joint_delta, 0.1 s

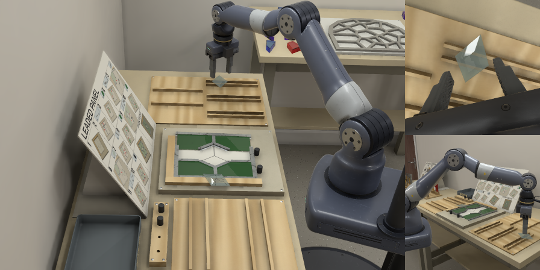R joints 35 59 42 0 79 3, 570 -355 42, 0 0 -100, -61 -79 0, 60. Torso joints 455. Base. Camera 162 1225 966, 23 -77 -60, -95 -31 4

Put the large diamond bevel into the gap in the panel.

R499514510500476501500 B500500500
